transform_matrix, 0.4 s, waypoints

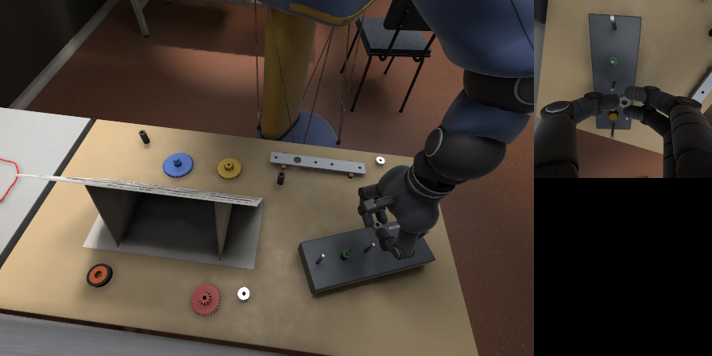R 543 -749 970, -1 1 -100, -75 66 1, 5, tips 0 -16 159, 15 11 160, -15 11 159. Base. Camera 465 -1059 1472, -29 45 -85, 80 59 4
matrix: -0.656 -0.755 -0.008 0.543 -0.755 0.656 0.009 -0.749 -0.002 0.012 -1.000 0.970; gripper: 0.005; thumb: 0.000 -0.016 0.159; index: 0.015 0.011 0.160; middle: -0.015 0.011 0.159
base: 0.000 0.000 0.000

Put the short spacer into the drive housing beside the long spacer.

matrix: -0.644 -0.765 0.003 0.566 -0.765 0.644 0.005 -0.759 -0.006 0.001 -1.000 0.942; gripper: 0.000; thumb: 0.000 -0.014 0.157; index: 0.015 0.009 0.159
base: 0.000 0.000 0.001
